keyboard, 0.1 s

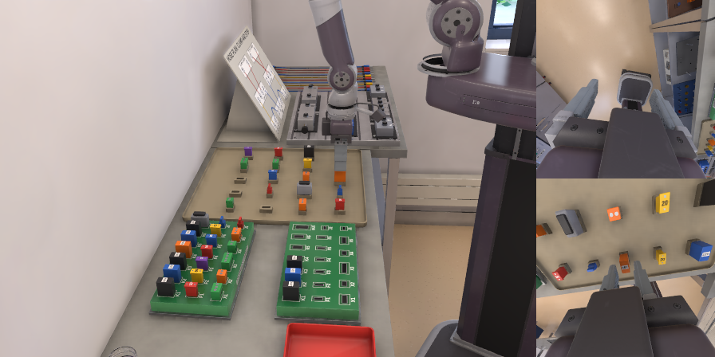R 156 579 1181, 0 100 0, 12 0 99, 30. L 418 450 539, 0 100 0, -81 0 59, 94. Base. Camera 644, -2 46 89, 100 4 0

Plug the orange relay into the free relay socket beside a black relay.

-
